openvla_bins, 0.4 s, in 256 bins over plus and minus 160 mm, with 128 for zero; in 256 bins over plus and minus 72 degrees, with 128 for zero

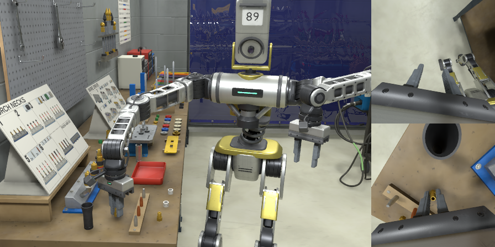R -216 276 1137, -1 96 29, -81 -18 56, 15. L 376 117 1136, -1 96 29, -72 -21 66, 47. Base. Camera 618, 1 -96 -29

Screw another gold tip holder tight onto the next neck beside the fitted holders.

122 93 126 128 108 122 0 128 128 128 128 128 128 110 128 128 128
